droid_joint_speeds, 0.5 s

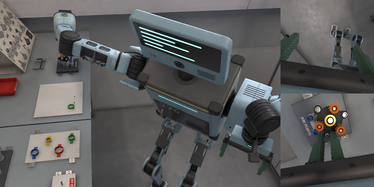R joints 150 65 70 71 82 97 8, -2 -786 88, 20 4 -98, 56 -83 8, 13. L joints 31 128 30 129 -43 85 -133, 319 292 244, 0 0 -100, 0 -100 0, 110. Torso joints 366. Base. Camera 909 260 951, -65 -38 -66, -53 85 3

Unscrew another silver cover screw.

[-0.07, 0.00, 0.02, 0.04, 0.04, 0.03, 1.70, 1.00, 0.00, 0.00, 0.00, 0.00, 0.00, 0.00, 0.00, 0.00, 0.000, 0.000, 0.000, 0.000]
